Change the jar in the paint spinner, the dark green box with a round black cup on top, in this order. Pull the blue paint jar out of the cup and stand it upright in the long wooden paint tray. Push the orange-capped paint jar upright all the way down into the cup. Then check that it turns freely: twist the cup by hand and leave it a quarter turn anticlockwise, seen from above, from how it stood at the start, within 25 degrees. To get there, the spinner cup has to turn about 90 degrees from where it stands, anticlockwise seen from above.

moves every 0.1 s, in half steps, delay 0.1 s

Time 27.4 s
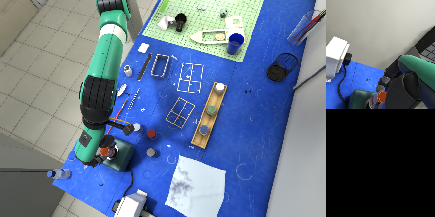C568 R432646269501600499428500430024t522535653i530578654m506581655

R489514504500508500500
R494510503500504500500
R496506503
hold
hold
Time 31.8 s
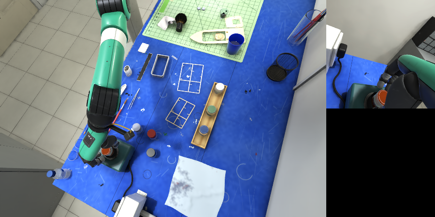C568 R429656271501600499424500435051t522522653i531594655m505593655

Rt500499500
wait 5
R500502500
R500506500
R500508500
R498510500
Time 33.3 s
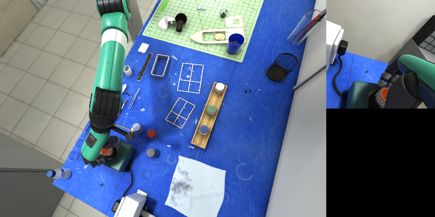C568 R429660271501600499424500435056t521520653i530596655m506596655

R500510500
R500510500
R500508502
R500504502
R500502500
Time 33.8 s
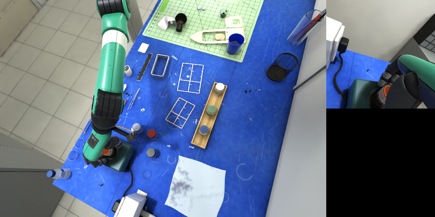C568 R429663271501600499424500435056t521520653i530596655m506596655

hold
hold
hold
Rt500506500i500495500m500495500
hold
Ri500495500m500495500
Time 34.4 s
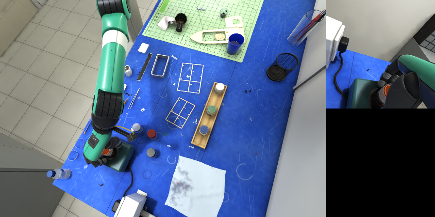C568 R429663271501600499424500435051t521522653i530594655m506594655

Rt500504500i500495500m500495500
Rt500504500i500495500m500495500
Ri500495500m500495500
Rt500499500i500495500m500495500
Rt500503499i500498499m500499499
Rt500510498i500495498m500498498
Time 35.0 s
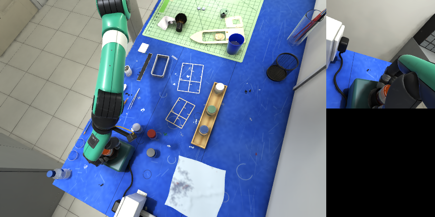C568 R429663271501600499424500435039t522526653i530586655m506586655

Rt501516497i500492498m500496498
Rt501516497i500490498m500495499
Rm500494499
Rt501513498
Rt501510498i500493499m500496499
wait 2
R500498500500498500500
R502498500500496500500
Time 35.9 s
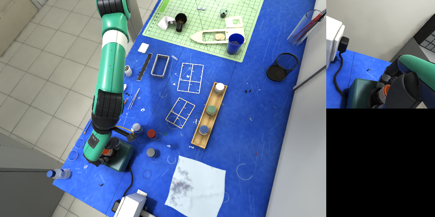C568 R429663271501600499424500435037t522529653i530586655m506586654

R502498500500492500500
R500498500500488500500
R500498500500484500500
R500498502500480500500
R500498502500476500500
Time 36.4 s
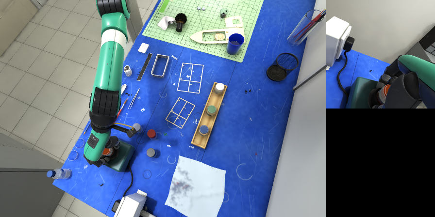C568 R429663271501600499432500426037t521529653i530586655m506586655

R500498502500474500500t501511498i499492498
R500498502500474500500t501513497i499491498m500495498
R500498502500474498500t501515497i499490498m500494498
R500498502500474498500
R500498502500472500500
